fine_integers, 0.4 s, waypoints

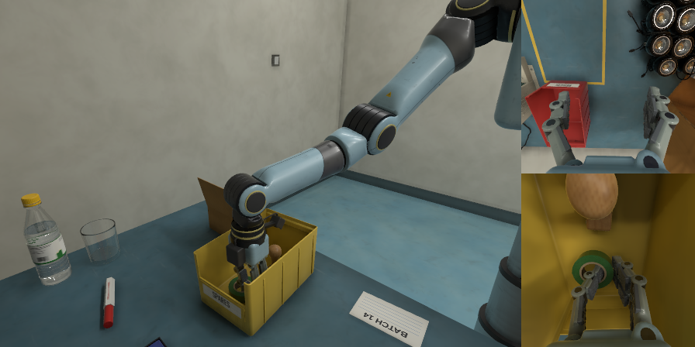R 562 -424 16, 0 0 -100, -11 99 0, 14. L 615 241 214, 0 0 -100, 0 100 0, 104. Camera 879 -57 473, -65 -67 -36, -71 70 -2
56184,-42403,1611,1678,-31358,-6,1415,61525,24103,21397,-16,-31409,-6,10398

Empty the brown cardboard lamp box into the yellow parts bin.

56199,-42415,1632,1655,-31402,46,3045,61450,24112,21370,-18,-31415,-5,10400
